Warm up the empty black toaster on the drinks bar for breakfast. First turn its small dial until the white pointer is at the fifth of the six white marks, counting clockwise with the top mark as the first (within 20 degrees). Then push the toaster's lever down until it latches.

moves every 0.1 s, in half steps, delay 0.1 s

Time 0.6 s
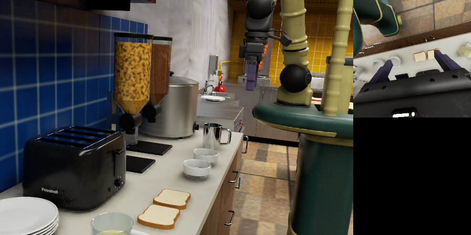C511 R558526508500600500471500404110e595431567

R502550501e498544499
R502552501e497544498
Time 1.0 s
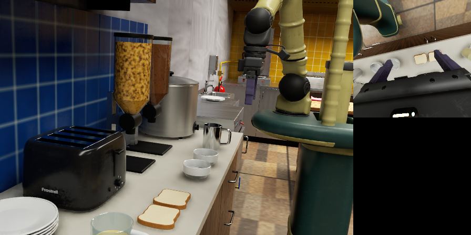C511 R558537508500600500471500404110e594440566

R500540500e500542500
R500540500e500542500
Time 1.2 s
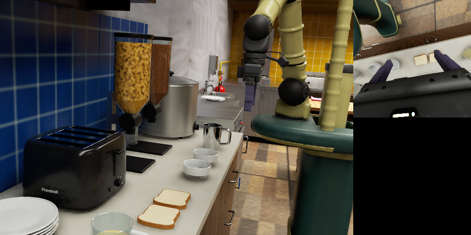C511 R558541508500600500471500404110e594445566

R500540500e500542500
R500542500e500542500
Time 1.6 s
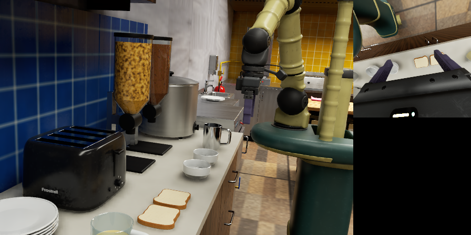C511 R558551508500600500471500404110e594454566

R500540500e500542500
R502538501e502540501
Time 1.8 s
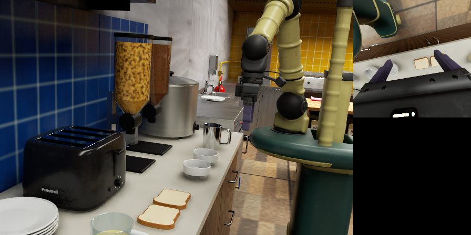C511 R558555508500600500471500404110e594459566

R502536501e502540501
R500542500e500542500
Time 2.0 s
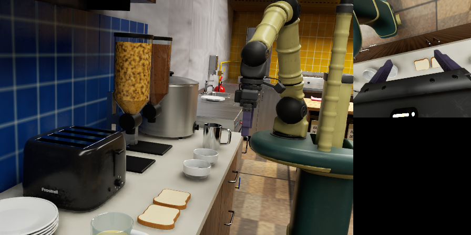C511 R558560508500600500471500404110e594463566

R500544500e498544499
R500542500e500542500
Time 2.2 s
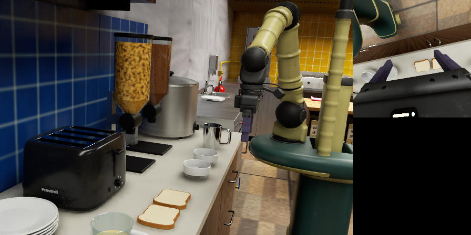C511 R558564508500600500471500404110e594468566

R500536500e502540501
R501528498e503538502
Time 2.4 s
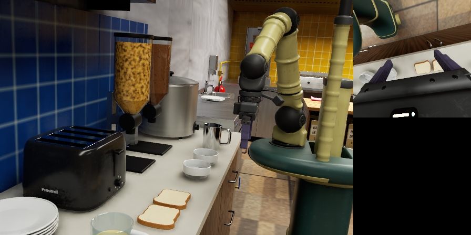C511 R558569508500600500471500404110e594472566

R500520500e505530504
R500510500
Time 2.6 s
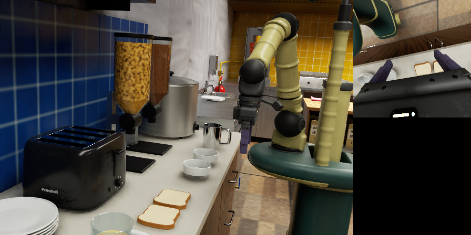C511 R558572508500600500471500404110e595477567

hold
hold
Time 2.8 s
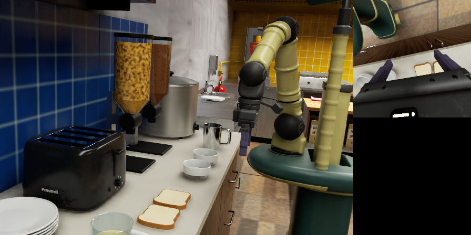C511 R558573508500600500471500404110e595479567

hold
hold
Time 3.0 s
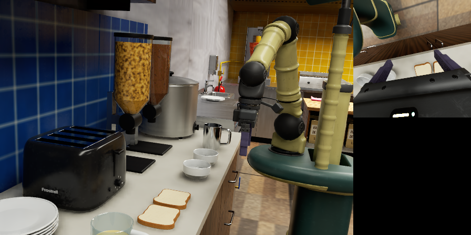C511 R558573507500600500471500404110e595478567

R489506501503498502497
R476514504508498503492
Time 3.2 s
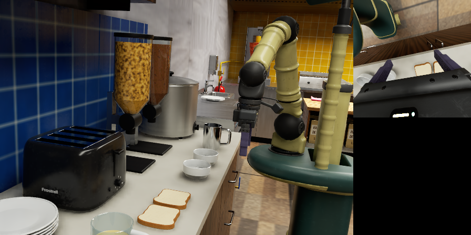C511 R558574508499600501471500404110e595478567

R466518504509498505500
R460520502511496506494
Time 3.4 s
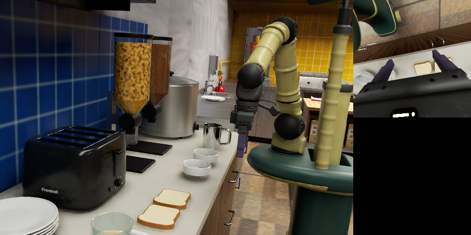C511 R555575508498600504472503404102e593479565

R455522502512496507500
R450526501514496508492
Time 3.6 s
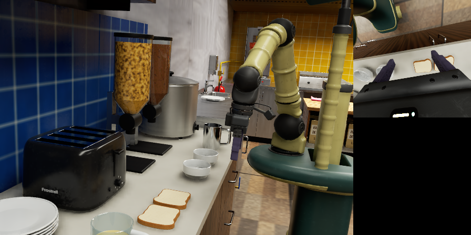C511 R550578508496600508473507404096e591481563

R446528503515494510500
R443528504515494510492
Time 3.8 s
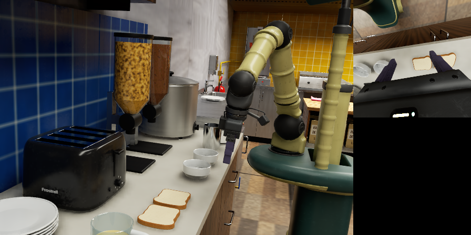C511 R545581508492599514474511404088e587483559

R439530506517494511500
R435532507518494512490
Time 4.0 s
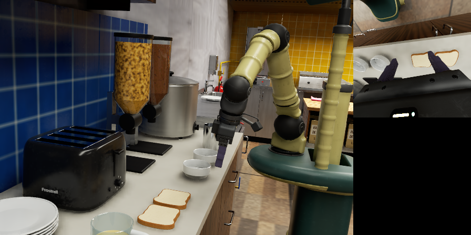C511 R538584509489597519476516404080e584486555

R433532508518492512500
R430530508520492513491
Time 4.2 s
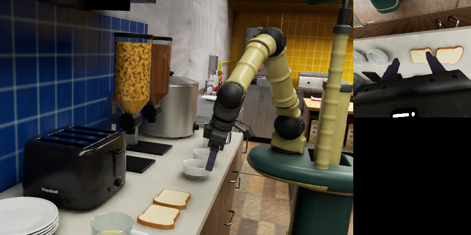C511 R531587510484595526478522405070e580490551

R427532508522492515500
R426536510522492515489
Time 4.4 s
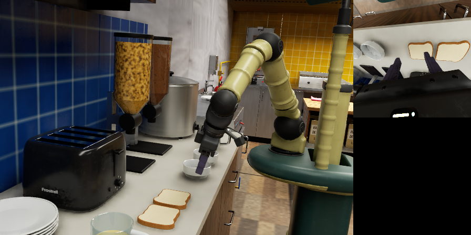C511 R523591511479592533479529406061e577494546

R426534513523492513500
R426530513523492513492
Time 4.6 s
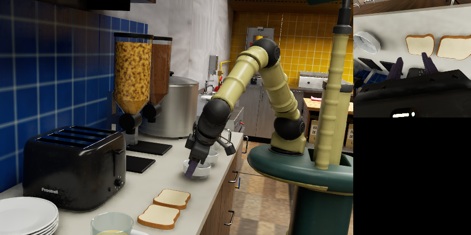C511 R515595512473588540481535409050e573500541

R429528512520492513500
R433528511520492513500
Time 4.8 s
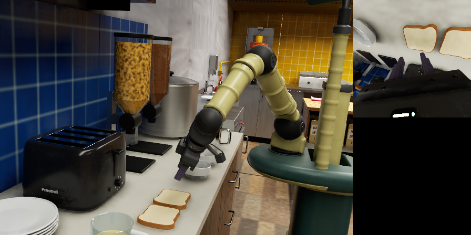C511 R507598513468583546481542411042e570505537

R434528512522492515500
R436526513520492513500
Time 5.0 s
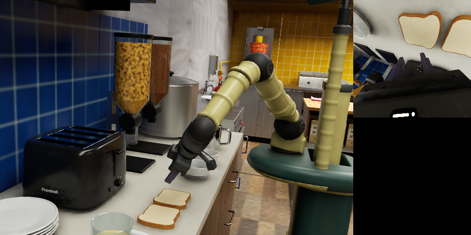C511 R499601515463577552482548414042e567511533

R439524516518492512500
R441520517518494512500
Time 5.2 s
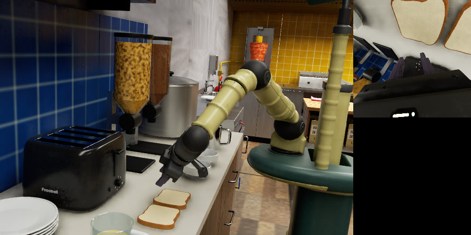C511 R492604516458571556482554418042e565517530

R444518512518494512500
R450516509517494511500
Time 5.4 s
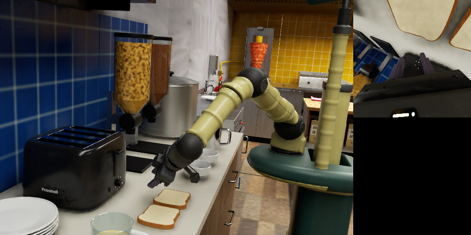C511 R486607518454565560481559421042e562523527

R454514510515494510500
R459512510514494508500
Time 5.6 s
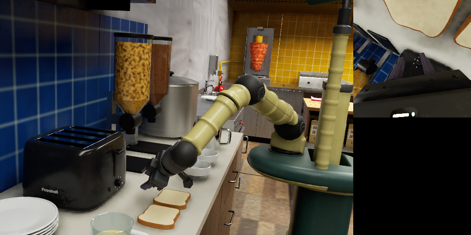C511 R481608519450560563480563425042e560529525

R464512510514494508500
R468510508512496507500
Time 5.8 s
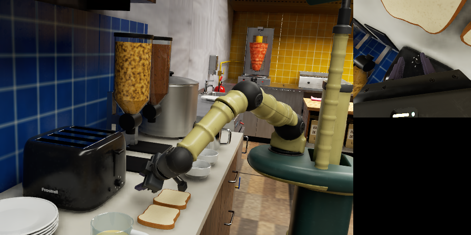C511 R476610520447555565480566428042e559534524

R472508506509496505500
R477506507506496505500
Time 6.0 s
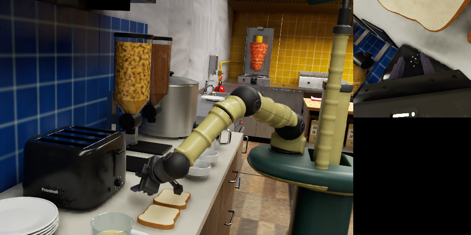C511 R473611521445551567479569431042e558538523

R488504506505498504500
hold
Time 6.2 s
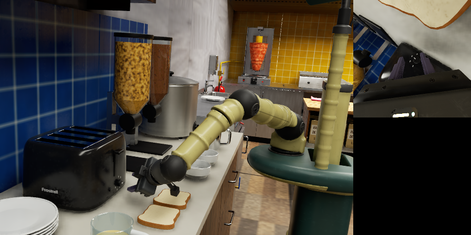C511 R471612522444548567479570432042e557540522

hold
R497504500500500500497
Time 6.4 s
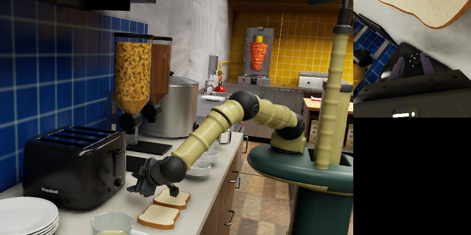C511 R470612522443548567479571432042e556541522

R493506502500500500496
R489510504
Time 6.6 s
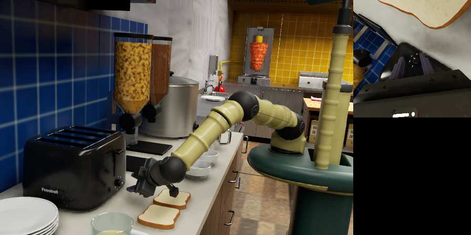C511 R470612522443548567479571432038e556542522

R486508504
R483508505
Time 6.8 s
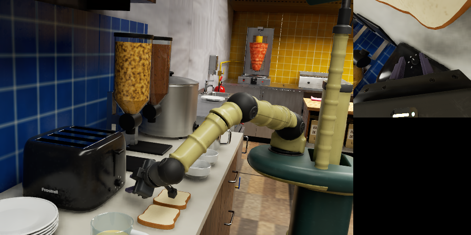C511 R469613522443548567479571432038e555543522

R483508505
R483506505
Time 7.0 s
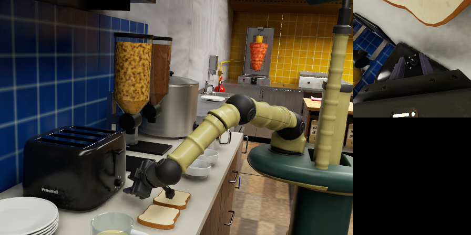C511 R467614523443548567479571432038e554545523

R483500505500500500497
R483498505500500500497
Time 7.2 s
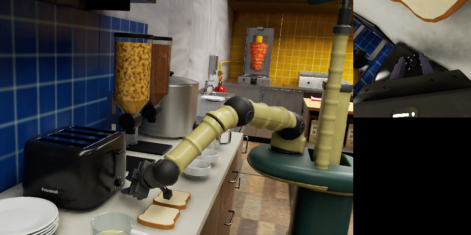C511 R465615523443548567479571432038e553546523

R485500506
R488500503
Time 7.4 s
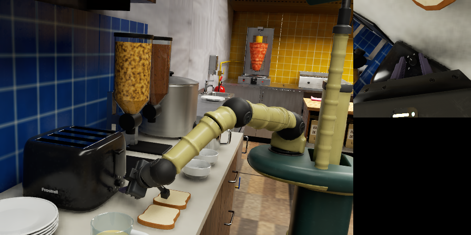C511 R463615524444548567479571433035e552547524

R492500501
R496500502
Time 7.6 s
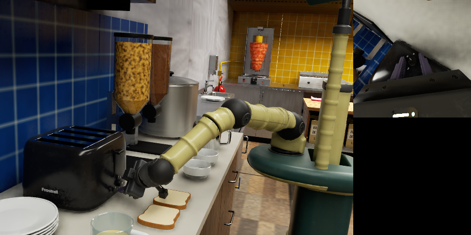C511 R462615524444548567479571433035e551548524

R499500502
hold
